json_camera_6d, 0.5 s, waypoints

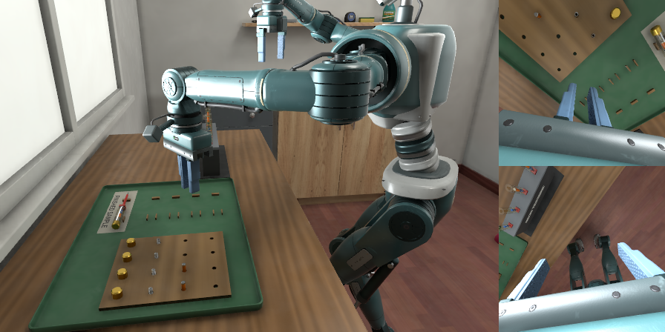R 72 -353 1162, 0 93 38, 55 -32 77, 110. L -124 38 759, 1 93 38, -67 -28 69, 20. Base. Camera 442, 0 -93 -38
{"right": {"position": [0.072, -0.353, 1.162], "rotation": [-0.836, -0.203, 0.509, 0.548, -0.316, 0.774], "gripper": 0.110}, "left": {"position": [-0.124, 0.038, 0.759], "rotation": [-0.746, 0.256, -0.615, -0.666, -0.279, 0.691], "gripper": 0.020}, "base": [0.000, 0.000, 0.000]}

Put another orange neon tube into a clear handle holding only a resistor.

{"right": {"position": [0.072, -0.353, 1.163], "rotation": [-0.836, -0.204, 0.509, 0.548, -0.316, 0.774], "gripper": 0.110}, "left": {"position": [-0.121, 0.151, 0.653], "rotation": [-0.745, 0.254, -0.616, -0.667, -0.279, 0.691], "gripper": 0.020}, "base": [0.000, 0.000, 0.000]}
